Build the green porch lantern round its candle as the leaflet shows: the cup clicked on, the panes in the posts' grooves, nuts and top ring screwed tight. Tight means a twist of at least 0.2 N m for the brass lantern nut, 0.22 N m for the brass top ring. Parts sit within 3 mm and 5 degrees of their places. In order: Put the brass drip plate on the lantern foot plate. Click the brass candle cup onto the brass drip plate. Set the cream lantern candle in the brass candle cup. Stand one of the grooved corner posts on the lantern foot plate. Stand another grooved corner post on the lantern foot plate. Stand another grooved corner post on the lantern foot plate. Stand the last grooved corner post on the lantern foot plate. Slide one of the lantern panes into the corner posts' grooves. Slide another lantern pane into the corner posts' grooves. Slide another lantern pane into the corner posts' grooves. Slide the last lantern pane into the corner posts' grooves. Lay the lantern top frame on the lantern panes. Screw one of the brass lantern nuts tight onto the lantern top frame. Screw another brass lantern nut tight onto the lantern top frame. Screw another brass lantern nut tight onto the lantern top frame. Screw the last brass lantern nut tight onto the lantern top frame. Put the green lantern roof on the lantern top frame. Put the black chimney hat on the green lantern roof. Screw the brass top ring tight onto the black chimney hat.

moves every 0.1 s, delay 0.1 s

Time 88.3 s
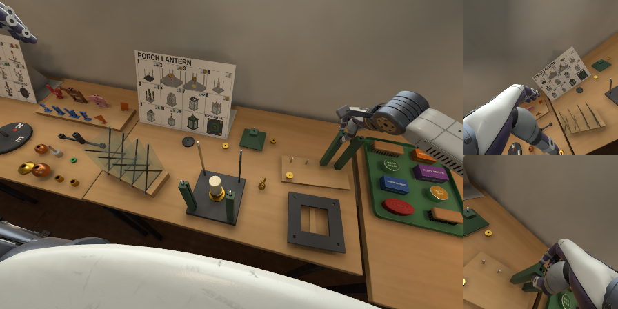C555 R588623355500600500514500599008t515529624i516560625m506544568r490540560l479540554e628573259 L400546335500600500476500403096t515512623i521394624m504394625r487393622l472396602e364563272 E514555

R500484500
Rm500500497r500501498l500501498
R500500500
hold
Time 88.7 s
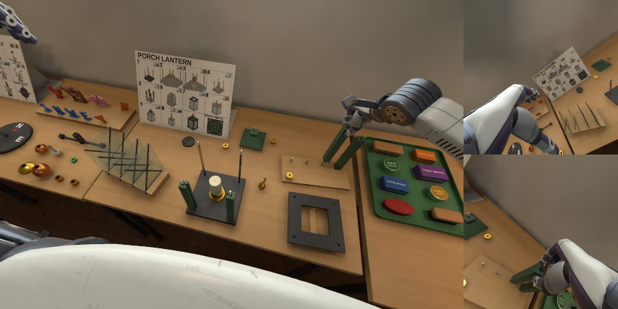C555 R588617355500600500514500599008t515529624i516560625m506544565r490541557l478541552e629571259 L400546335500600500476500403096t515512623i521394624m504394625r487393622l472396602e364563272 E514555

R499499500500499500500m500501498r500501499l500501499
R493494499500492500500
R486490497500485500500e502492500
R483488497500481500500r499501499
R482488496500480500500
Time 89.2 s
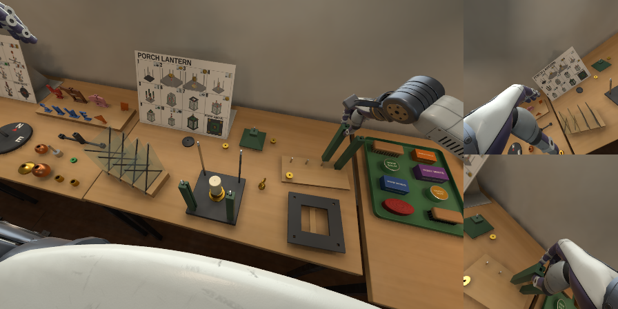C555 R584615354501600500500500600008t515529624i516560625m507545563r490542556l478542551e629568259 L400546335500600500476500403096t515512623i521394624m504394625r487393622l472396602e364563272 E514555

R482487497500480500500
R482487497500481500500
R482487497500481501500
R482487496500480501500
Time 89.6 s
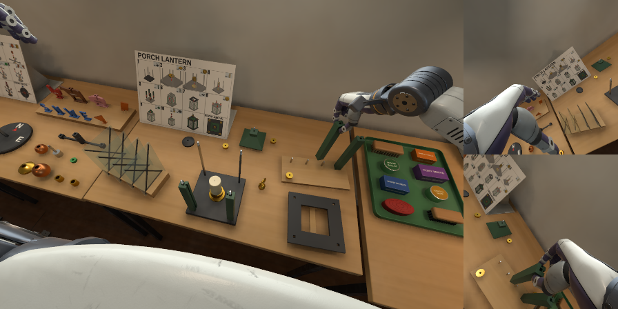C555 R578610353501600500476500597008t515529624i516560625m507545563r490542556l478542551e629567260 L400546335500600500476500403096t515512623i521394624m504394625r487393622l472396602e364563272 E514555

R482487496499480500500
R482488497499481500500
R482488497500481500500
R482487496500480501500
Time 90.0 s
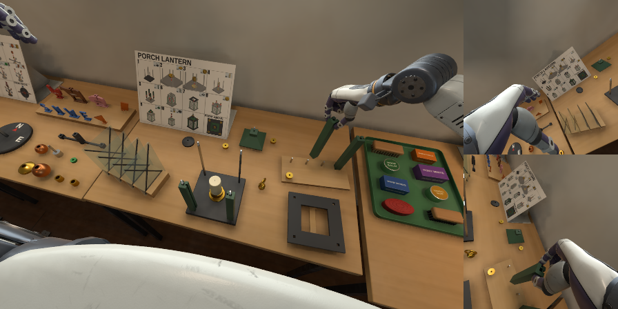C555 R570605351501600500450501586008t515529624i516560625m507545563r490542556l478542551e628566263 L400546335500600500476500403096t515512623i521394624m504394625r487393622l472396602e364563272 E514555

R482487496500480501500
R483488496499481500500
R482488496500480500500e492495514
R482487497500480500500e492494514
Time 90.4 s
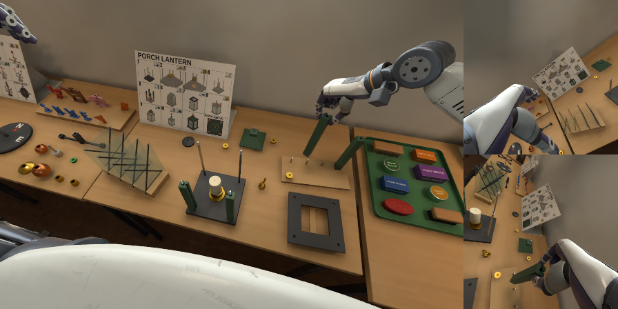C555 R562599350501600500425501566008t515529624i516560625m507545563r490542556l478542551e625564269 L400546335500600500476500403096t515512623i521394624m504394625r487393622l472396602e364563272 E514555

R482488496500481500500
R482488496499481500500
R481488496499480500500
R482489496500480500500
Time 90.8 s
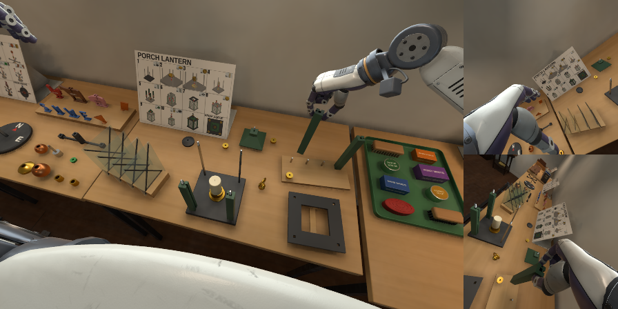C555 R555594348501600500411501546008t515529624i516560625m507545563r490542556l478542551e622563273 L400546335500600500476500403096t515512623i521394624m504394625r487393622l472396602e364563272 E514555

R482489496500481500500
R481488496500481500500
R481488496499481500500
R481488495499480500500
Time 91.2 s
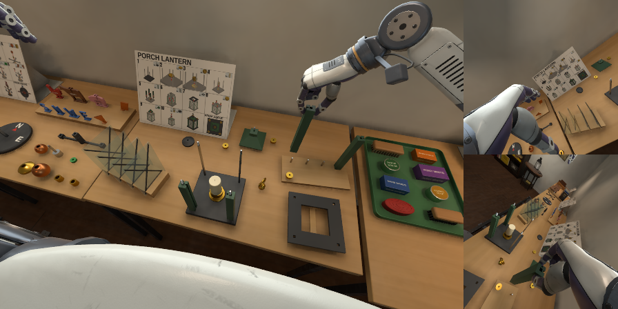C555 R548590346501600500402501519008t515529624i516560625m507545563r490542556l478542551e616562280 L400546335500600500476500403096t515512623i521394624m504394625r487393622l472396602e364563272 E514555

R482489495500480500500
R482489496500480500500
R482489496500481500500e481490517
R481488495500481500500
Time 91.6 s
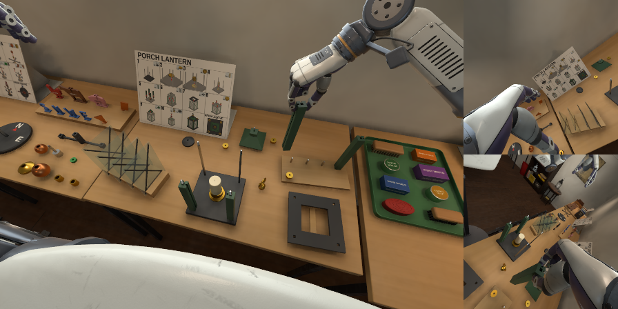C555 R539584344501600500401501487008t515529624i516560625m507545563r490542556l478542551e607559289 L400546335500600500476500403096t515512623i521394624m504394625r487393622l472396602e364563272 E514555

R481489495500480500500
R481490495499481500500
R481489495499481500500
R481489496500481499500
